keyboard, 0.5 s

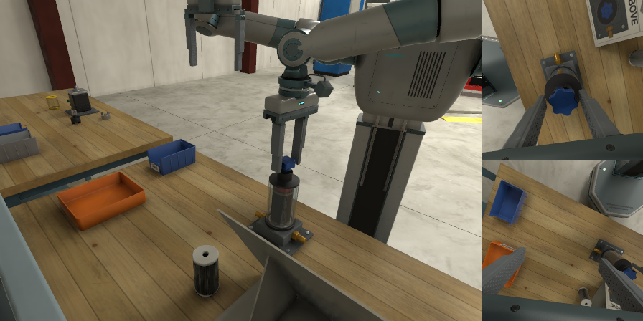R -68 118 796, 0 100 0, 90 0 -44, 128. L 116 315 601, 0 100 0, -78 0 -63, 57. Base. Camera 536, 1 46 89, 100 -2 0

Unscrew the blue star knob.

L> e60
